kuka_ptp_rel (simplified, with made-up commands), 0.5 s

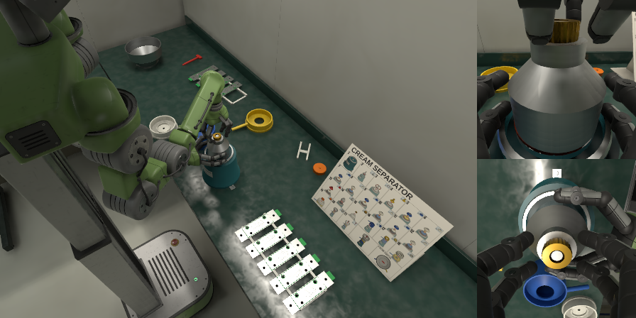R joints -33 -11 77 43 126 140 -23, 448 38 1037, 0 0 -100, -100 -3 0, 44, tips 18 -30 147, 18 30 146, -18 30 147, -18 -30 147. L joints -47 -32 12 93 66 47 8, 444 41 960, 99 -13 -10, -13 -99 0, 97, tips 19 56 147, 18 -57 147, -18 -58 147, -18 58 147. Torso joints 840. Base. Camera 58 -735 1919, 34 54 -77, 83 -55 -2

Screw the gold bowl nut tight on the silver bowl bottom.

R: PTP_REL {A1 0.07, A2 0.66, A3 -1.27, A4 0.13, A5 0.70, A6 -0.90, A7 0.60}
R: GRIP(44.4)
L: PTP_REL {A1 0.03, A2 0.09, A3 0.01, A4 -0.09, A5 0.05, A6 -0.05, A7 -0.04}
L: GRIP(97.8)
